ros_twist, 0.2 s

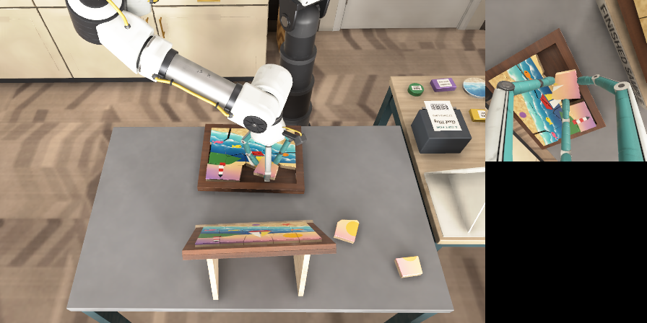R 325 -354 895, 0 0 -100, -3 -100 0, 47, tips 0 -31 199, 26 15 199, -25 14 199. Base. Camera 767 -687 1734, -48 29 -83, 53 85 -2

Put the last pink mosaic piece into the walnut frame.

twist: {linear: {x: -0.060, y: -0.067, z: -0.013}, angular: {x: 0.01, y: -0.01, z: 0.60}}
gripper: {position: 0.032}
thumb: {thumb_x: 0.000, thumb_y: 0.000, thumb_z: 0.000}
index: {index_x: 0.000, index_y: 0.000, index_z: 0.000}
middle: {middle_x: 0.000, middle_y: 0.000, middle_z: 0.000}
cmd_vel: {linear: {x: 0.000, y: 0.000}, angular: {z: 0.00}}
